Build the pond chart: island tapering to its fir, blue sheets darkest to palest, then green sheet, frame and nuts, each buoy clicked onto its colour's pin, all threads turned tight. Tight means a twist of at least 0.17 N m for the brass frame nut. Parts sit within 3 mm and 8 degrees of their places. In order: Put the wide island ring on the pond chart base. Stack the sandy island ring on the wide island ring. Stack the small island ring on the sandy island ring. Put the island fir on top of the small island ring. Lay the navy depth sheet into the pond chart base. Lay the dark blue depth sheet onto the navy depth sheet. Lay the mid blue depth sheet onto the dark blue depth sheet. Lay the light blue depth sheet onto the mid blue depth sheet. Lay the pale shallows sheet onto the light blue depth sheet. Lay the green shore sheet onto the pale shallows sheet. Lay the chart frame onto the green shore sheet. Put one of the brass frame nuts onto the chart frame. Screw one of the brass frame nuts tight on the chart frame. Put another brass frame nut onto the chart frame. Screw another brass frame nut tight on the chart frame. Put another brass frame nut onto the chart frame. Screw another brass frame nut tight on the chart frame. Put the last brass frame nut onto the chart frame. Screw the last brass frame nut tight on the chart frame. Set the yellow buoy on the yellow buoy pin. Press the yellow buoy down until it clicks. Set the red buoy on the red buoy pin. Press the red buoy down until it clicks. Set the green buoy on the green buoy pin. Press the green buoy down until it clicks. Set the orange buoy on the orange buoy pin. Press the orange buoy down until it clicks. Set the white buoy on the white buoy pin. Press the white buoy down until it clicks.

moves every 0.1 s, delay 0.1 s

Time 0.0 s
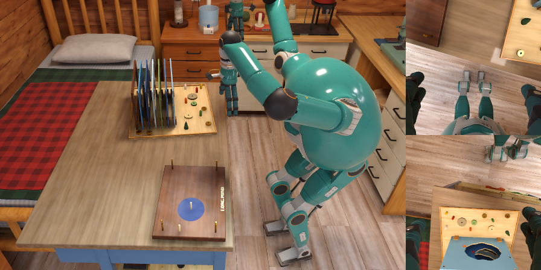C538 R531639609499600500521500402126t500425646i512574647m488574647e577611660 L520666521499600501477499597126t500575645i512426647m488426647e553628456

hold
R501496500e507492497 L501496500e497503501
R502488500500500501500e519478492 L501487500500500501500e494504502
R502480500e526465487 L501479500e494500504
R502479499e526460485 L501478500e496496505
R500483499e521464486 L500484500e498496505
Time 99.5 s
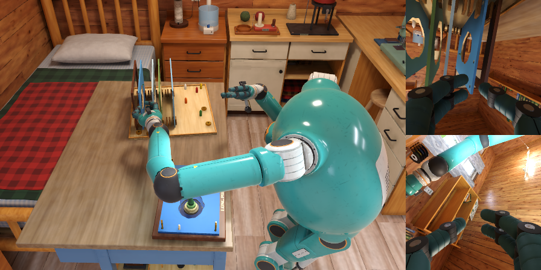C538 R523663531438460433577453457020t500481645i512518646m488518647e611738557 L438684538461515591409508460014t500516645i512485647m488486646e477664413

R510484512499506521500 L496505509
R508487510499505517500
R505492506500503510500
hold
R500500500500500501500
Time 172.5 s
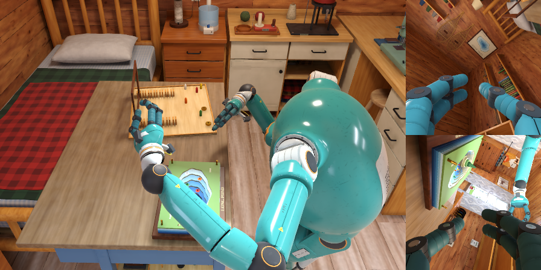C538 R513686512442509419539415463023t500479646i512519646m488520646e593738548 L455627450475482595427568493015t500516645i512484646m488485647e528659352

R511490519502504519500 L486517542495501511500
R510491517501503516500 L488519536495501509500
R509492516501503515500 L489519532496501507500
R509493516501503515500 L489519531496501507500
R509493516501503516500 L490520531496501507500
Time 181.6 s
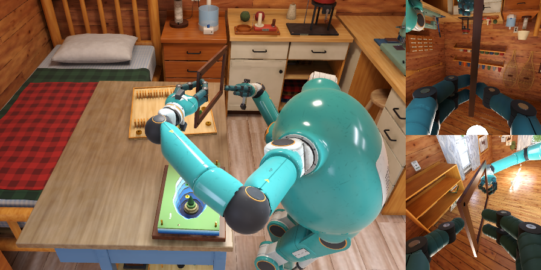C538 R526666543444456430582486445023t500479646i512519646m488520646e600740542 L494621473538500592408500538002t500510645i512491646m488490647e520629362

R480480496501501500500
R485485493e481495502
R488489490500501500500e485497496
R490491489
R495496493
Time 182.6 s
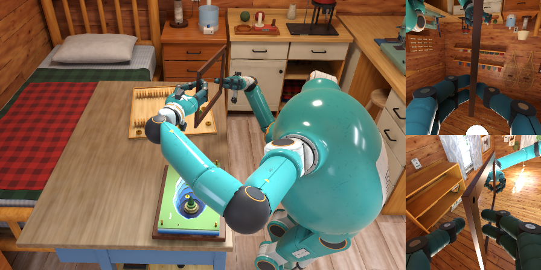C538 R516656538444456430581486443020t500481646i512518646m488518646e587737546 L494621473538500592408500538002t500510645i512491646m488491647e520629362

Rt500505500i500496500m500496500
Rt500505500i500495500m500496501
Rt500505500i500494500m500496501
Rt500505500i500495500m500495500
Rt500501500i500500499m500494500
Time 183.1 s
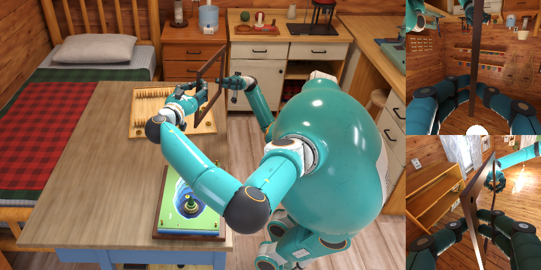C538 R516656538444456430581486443007t500488646i512512647m488513647e587737546 L494621473538500592408500538002t500510645i512491646m488491647e520629362

Rt500502499i500498499m500498499
Rt500511494i500491496m500492496
Rt500521489i500484493m500486493
Rt500526485i500479490m500481490
Ri500480491m500481491
hold
Rm500482492
R499500500
hold
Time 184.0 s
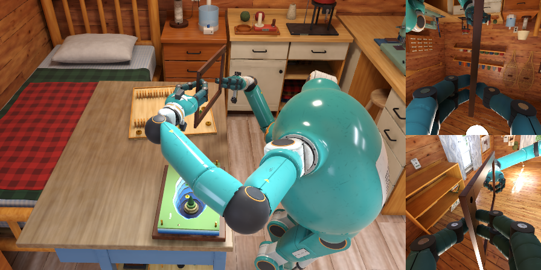C538 R516656538444456430581486444003t500490645i512510646m488510646e587737546 L494622473538500592408500538002t500510645i512491646m488491647e520629362

hold
hold
R500504493499499494500 L497507492500497494500
R500508485499498488500 L493516484500494487500
R500512477498497482500 L489524476499492481500
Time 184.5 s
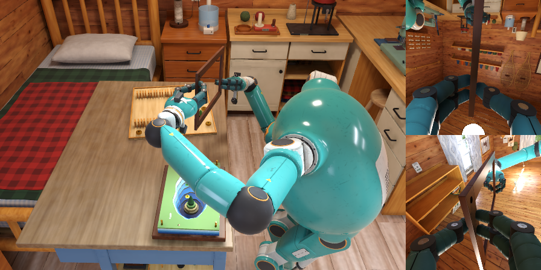C538 R515657536442459429581481445003t500490645i512510646m488510646e588737546 L493624470535498594407506535002t500510645i512491646m488491647e522628362

R500515473498496478500 L487529472498492478500
R499516472498495476500e506501502 L486532470498492476500
R497515472498495476500 L487533470498492475500
R496515472498496476500 L488534469497491475500
R496516472498496475500 L488536469496491476500t500478488i500517493m500523487
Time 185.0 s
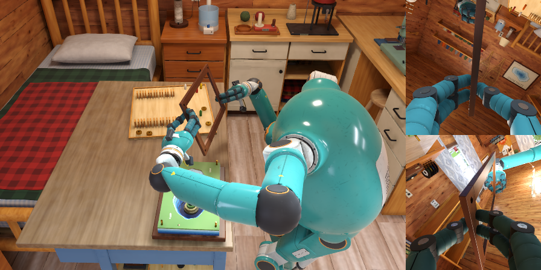C538 R515666521437481425571447453003t500490645i512510646m488510646e592738547 L485640455518490598414547520002t500510645i512491646m488490647e534624359

R494518472497495475500 L489538469496491476500e509496500
R493520472497495476500 L490540469496492476500e505497500
R492522472498495476500 L491541469495492476500e501497501
R492523472499495476500 L491543469495492476500
R491525473498495477500 L493545470495492477500
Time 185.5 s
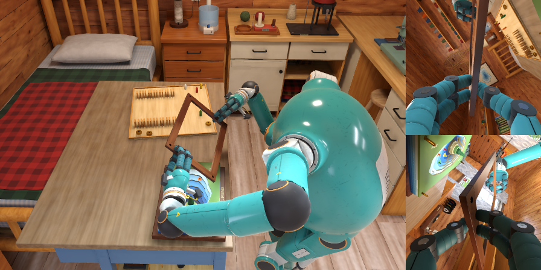C538 R511677505441506419544418462003t500490645i512510646m488510646e587736547 L479662437498495600442581503002t500510645i512491646m488491647e538621359

R490527474498496478500 L493546471495492477500
R489527475498496478500 L494545472494493478500
R489528476499496479500 L495545473494493479500
R489528477499496480500e489497488 L496544475494493479500
R489527478498496481500 L497541476494494480500
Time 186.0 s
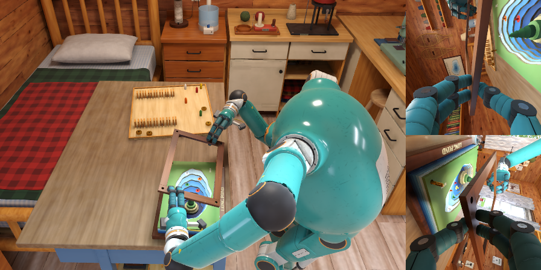C538 R506693492455524414510406468003t500490645i512510646m488510646e582735543 L476687421484508598481598489002t500511645i512492646m488491646e531623360

R491521483499497485500 L498532481495495485500t500476487i500515494
R494514488500498490500 L498522488495496490500
R497507494500499495500 L499511495496498495500
R499502498
hold
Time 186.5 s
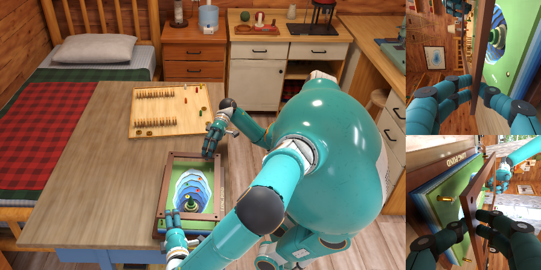C538 R502701485464530412491405471003t500490645i512510646m488510646e578734539 L475700413481519596502598481002t500511646i512492646m488492646e526626360

R500500500501500500500
hold
R500502499i500482492m500483492 L499502502
R500504499500500499500 L499504501500499499500
R500505499 L500506501t500475486i500514494m500521489
R499505500 L500506501
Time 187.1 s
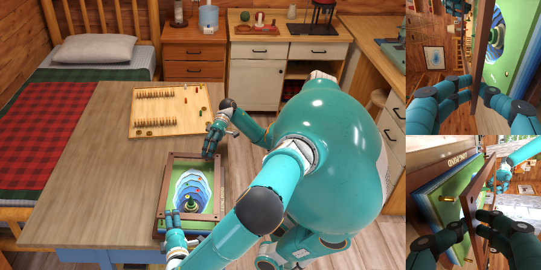C538 R502702485464530412491405471003t500490645i512510646m488510646e579734539 L475701413481519596503598481002t500511646i512492646m488492646e526627360

R499505500501500499500 L500506501500500499500
R499505499 L500506501
R500505499 L500506501
R500506499 L500506501
R500506499 L500505501
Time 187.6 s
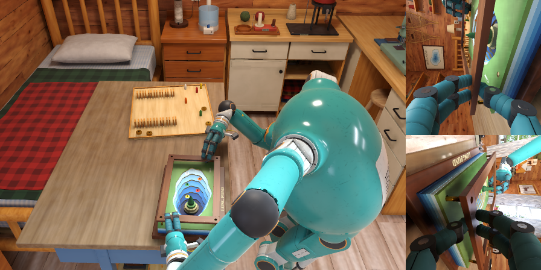C538 R502705485465531412490405471003t500490645i512510646m488510646e580735539 L475704413481519596504598481002t500511646i512492645m488492646e524629360

R500504500 L501504501
hold
hold
L500499501t500478489i500512496m500518491
L500498501t500491496i500505499m500508497
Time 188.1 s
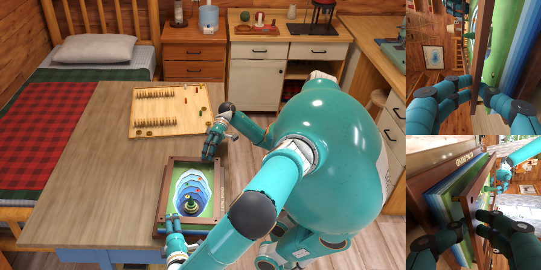C538 R502707485465531412490405471003t500490645i512510646m488510646e581735539 L475706413481519596504598481002t500511646i512492645m488492646e523630360

L500498501t500501500i500499500m500499500
L500499500t500502500i500498500m500498500
L500499496t500502500i500497500m500497500
L499500491t500503500i500496500m500496500
L499500488t500503499i500496500m500496500
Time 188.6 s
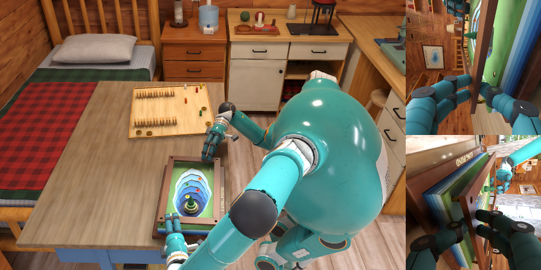C538 R502707485465531412490405471003t500490645i512510646m488510646e581735539 L475705412481519596504598481009t500515646i512489646m488489646e523630360

Rt500520490i500486495m500487495 L499500488499500500500i500496501m500496500
R500499500t500507497i500495498m500495498 L499499489
R500497500t500499500i500501500m500501500 L499495489t500500499
Rt500498500i500502500m500502500 L499486490i500499500
Rt500497500i500503500m500503500 L499477491t500499500
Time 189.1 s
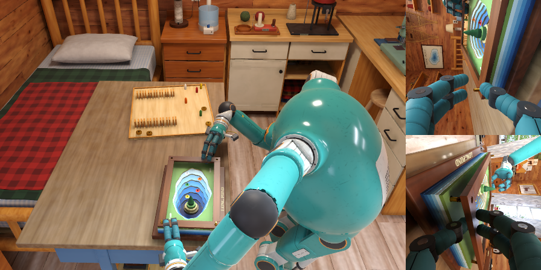C538 R502706485465531412490405470006t500488646i512511646m488511646e580735539 L474703406481520596504598480016t500517645i512485647m488485647e524629360

R500500505t500497500i500503500m500503500 L500476493i500499500
R501500510 L500480495e513491499
R501500512 L500489497
R500500512t500499499 L499496499
R500499511 L500500500
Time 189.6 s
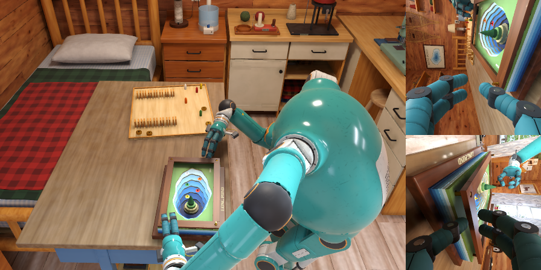C538 R503706489464531412490405470013t500484646i512514646m488514646e581735541 L474694403481520596504598480015t500516645i512484647m488484647e530624360

R500496510
R501486509t500499500i500501500
R501477509m500501500
R500476507
R500479505
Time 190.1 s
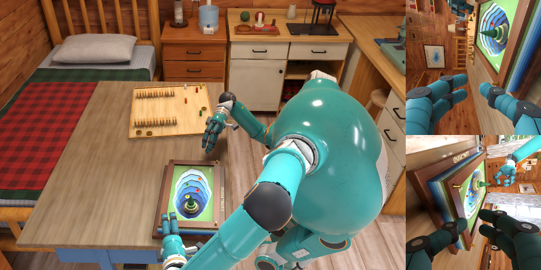C538 R503699494464532412490405470014t500484645i512515647m488515646e577733545 L474694403481520596504598480015t500516645i512484647m488484647e530624360

R500488503e492496500
hold
hold
hold
R500500500 Lt500503501i500497501m500497501
Lt500517505i500483504m500483504
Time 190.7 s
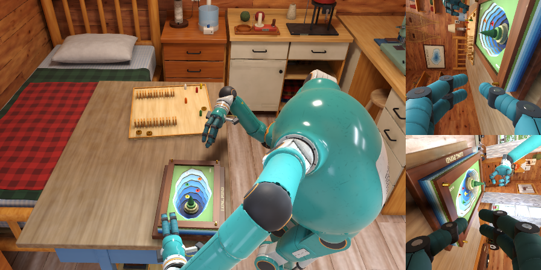C538 R503695495465531412490405470015t500483645i512515647m488515647e573731546 L474694403481520596504598480015t500517645i512484647m488484647e530624360

Lt500534506i500465505m500467505
Lt500549500i500451500m500452500
Lt500541496i500461497m500462497
Li500474494m500473494
Lt500512496i500488496m500487496
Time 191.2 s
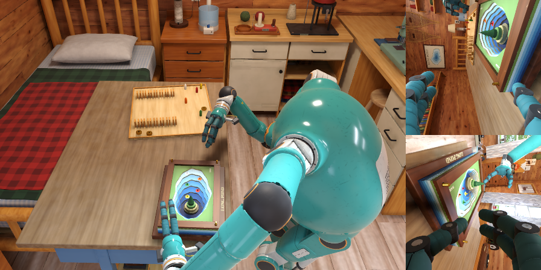C538 R503695495465531412490405470015t500483645i512515647m488515647e573731546 L474694403481520596504598480116t500568648i512434649m488436649e530624360

hold
hold
R502499510500501503500t500497500i500503500m500503500 L499492507498506500500t500492500i500508500m500509500
R504497521500502506500 L498482516495514501500t500488500i500512500m500512500
R506495536499504510500m500502500 L497472526491524502500t500488500i500511500m500512500
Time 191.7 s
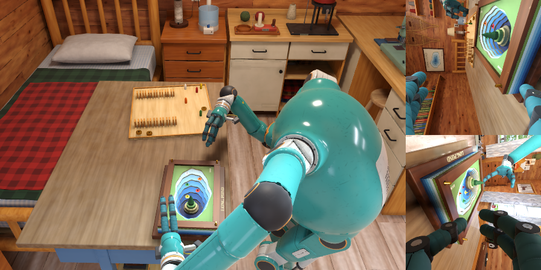C538 R503694498463530412492405470017t500482645i512516647m488517647e574732546 L474691405487522597503598478122t500570646i512432647m488432647e530623361

R507494547499505513500 L497466532488530502500t500491499i500511499m500511499
R509493554499506515500e522506516 L499469539487533504500t500493500i500511500m500511500
R510493558499506517500e522505513 L503475545487535507500t500494500i500511500m500512500
R511492558499507518500e521504513 L508487549489535509500t500494500i500512500m500513498
R512489557499507518500e519502513 L512496552491535511500t500493500i500512496m500512494
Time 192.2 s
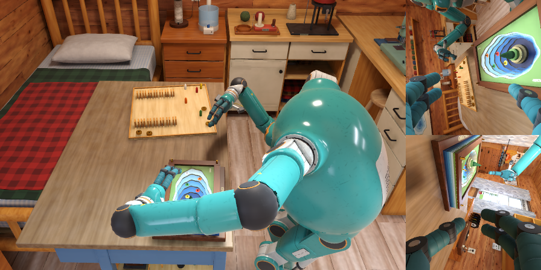C538 R508690526447517417515405471020t500480645i512518647m488518647e585734555 L475677426538544581476589462090t500557646i512449647m488451646e524625362

R514486556499507517500e516501512 L516504555492535513500t500492500i500512491m500513488
R517482554499508517500e513499510 L517509555493535514500t500492500i500513485m500512487
R521479552499508518500e511500509 L519514555494535514500t500491496i500511488m500511490
R523476549499508518500e508499509 L521516555495534515500t500491492i500510493m500510495
R525474545498508517500e506498509 L521518554496533515500t500491489i500509498m500508499
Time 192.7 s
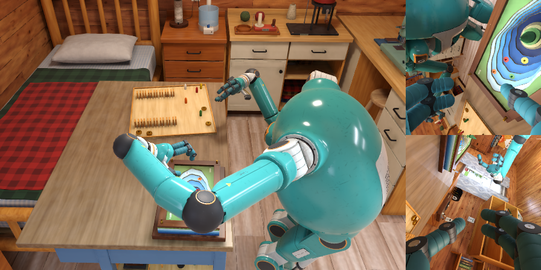C538 R517680556434496425541415468020t500480645i512518647m488518647e593735561 L485682454565567537435574481057t500544644i512470632m488471631e499644374

R527470543498508517500e504497510 L521518555497533514500t500488487i500506499
R529468541498508517500e502496511 L520519556498532514500t500490491i500504500m500503500e464515571
R529467539498508517500e499495511 L519518556500531514500t500492495i500502500
R531465537498509516500e498494513 L518518556501531513500t500494499
R531465535499509516500e496493514 L516518556502530512500t500494500e489501575
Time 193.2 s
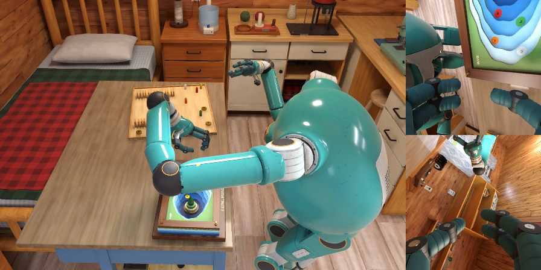C538 R532662579428472437560430462020t500480645i512518647m488518647e595733567 L496692484554584496419553525034t500528629i512477631m488477631e477655409

R531465534499508516500e495492515 L514517556504529512500e497492571
R530464534498508516500e494490516 L513515557506529511500e504485567
R528467532498508515500e494490515 L511515557508529510500e510489563
R525472527498506513500e493490514 L508515556509529509500e514496558
R518479520499505509500e494492511 L506515557511530508500
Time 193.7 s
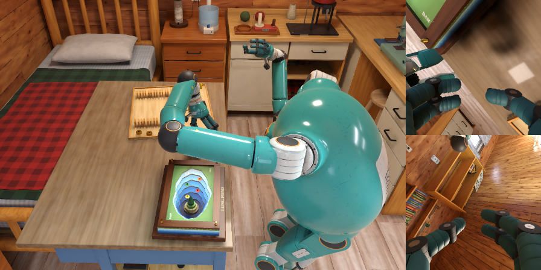C538 R549643597430450449571448453020t500480645i512518647m488518647e593728576 L502701515528594481437533571029t500523629i512478631m488478631e477652448

R511487513499503506500 L504514557512530507500
R505494506 L504514557512530507500
L503514556512529507500
L502512552512527506500
L502511546510523505500
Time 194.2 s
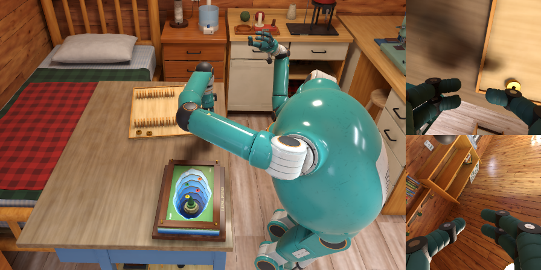C538 R553638602432445452573453451020t500480645i512518647m488518647e591725580 L504709545506599491483510598029t500523629i512478631m488478631e488653475

L501509533508517503500
L500506522505511502500
L499503510503505501500
hold
hold
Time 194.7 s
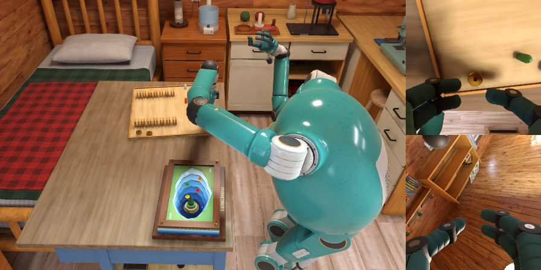C538 R553638602432445452573453451020t500480645i512518647m488518647e591725580 L504712559500600499507501600029t500523629i512478631m488478631e496654485

hold
L500507501
L499515502
L499520502
R500499500 L499520502
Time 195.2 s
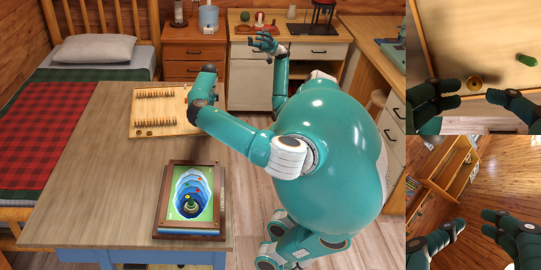C538 R553638602432445452573453451020t500480645i512518647m488518647e591725580 L504716559500600500506500600029t500523629i512478631m488478631e496656485

L500517501
L500512500
L500506500
hold
hold
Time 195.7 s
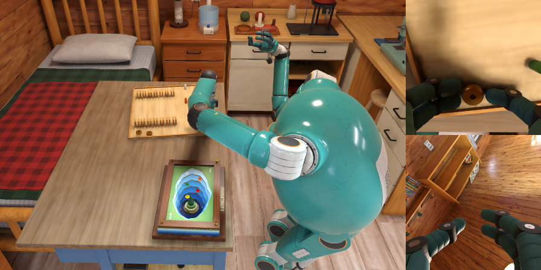C538 R553637602432445452573453451020t500480645i512518647m488518647e591725580 L504723560500600500506500600029t500523629i512478631m488478631e497660486

Lt500498500i500505500m500505500
Lt500497500
Lt500497500i500505500m500505500
Lt500496500i500505500m500505500
Li500505500m500505500
Lt500501500i500505500m500501500
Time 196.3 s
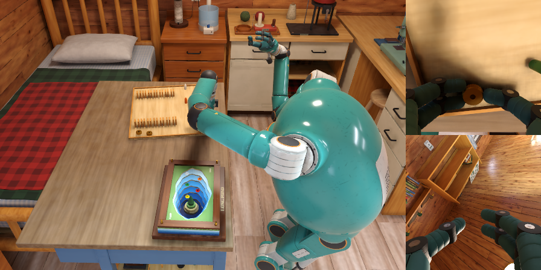C538 R553637602432445452573453451020t500480645i512518647m488518647e591725580 L504723560500600500506500600019t500520630i512484631m488483631e497660486

Lt500500499i500501499m500501499
Lt500497498i500501498m500503498
Lt500495498i500501498
Lt500496498i500502499
Li500503499m500504498
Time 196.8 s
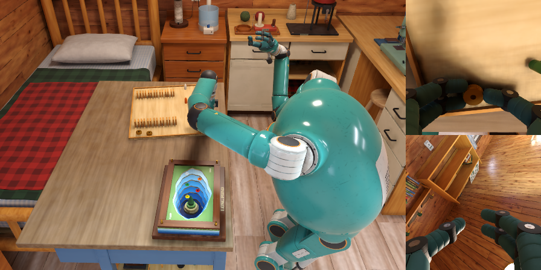C538 R553637602432445452573453451020t500480645i512518647m488518647e591725580 L504723560500600500506500600018t500519629i512485630m488484631e497660486

hold
L500501500t500497499
Lm500504499
hold
hold
